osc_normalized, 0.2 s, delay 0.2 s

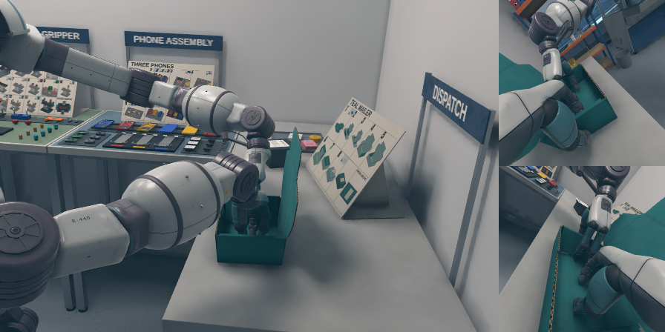R 743 6 875, 7 3 -100, 44 90 6, 36, tips 21 30 153, 30 86 154, 6 86 154. L 746 142 885, 6 -10 -99, 4 99 -9, 30, tips 21 -33 153, 30 -84 154, 6 -84 154. Base. Camera 706 -994 1447, 2 93 -36, 100 -1 4

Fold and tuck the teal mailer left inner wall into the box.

[0.000, 0.000, 0.000, 0.000, 0.000, 0.000, 0.42, 0.000, 0.000, 0.000, 0.000, 0.000, 0.000, 0.000, 0.000, 0.000, 0.002, -0.003, 0.000, 0.002, 0.006, 0.004, 0.75, 0.003, 0.011, 0.001, 0.000, 0.000, 0.000, 0.000, 0.000, 0.000, 0.000, 0.000, 0.000]
